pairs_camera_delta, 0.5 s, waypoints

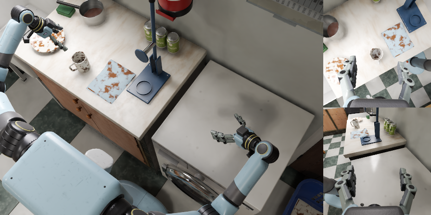R 256 71 1271, -51 -38 77, 78 -59 22, 104. L -455 -312 1421, 41 22 88, 39 83 -39, 97. Camera 1432, -7 -42 -90

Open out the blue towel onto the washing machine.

R: position x=+0 y=+0 z=+0 grip=+1 | L: position x=+47 y=+69 z=+41 rotation rx=+10.0 ry=+1.7 rz=+33.7 grip=-30
